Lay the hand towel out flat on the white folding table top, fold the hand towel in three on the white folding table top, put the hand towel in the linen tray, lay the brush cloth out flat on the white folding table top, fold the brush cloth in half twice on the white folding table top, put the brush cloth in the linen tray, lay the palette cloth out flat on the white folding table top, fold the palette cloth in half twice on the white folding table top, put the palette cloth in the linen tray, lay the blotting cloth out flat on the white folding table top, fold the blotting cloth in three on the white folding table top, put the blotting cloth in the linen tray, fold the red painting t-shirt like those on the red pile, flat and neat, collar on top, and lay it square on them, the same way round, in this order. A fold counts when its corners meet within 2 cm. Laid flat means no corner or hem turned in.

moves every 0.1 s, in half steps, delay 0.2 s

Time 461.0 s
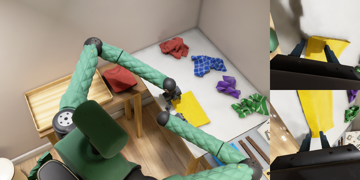C555 R563895459561575525569434529030e623839363 L553904506525596510589473537065e427806539

L508492500
L506488500
L506484500
L506484500
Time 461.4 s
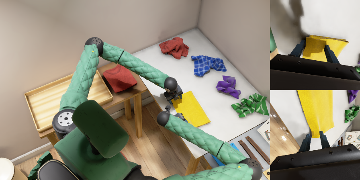C555 R563895459561575525569434529030e623839363 L555903507525596510589473537064e429806539

L506484500
L504484501
L504482501
L504484501
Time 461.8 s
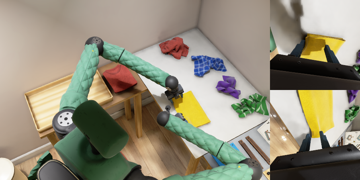C555 R563895459561575525569434529030e623839363 L556900508525596510589473537064e429804539

hold
hold
L499496496
hold
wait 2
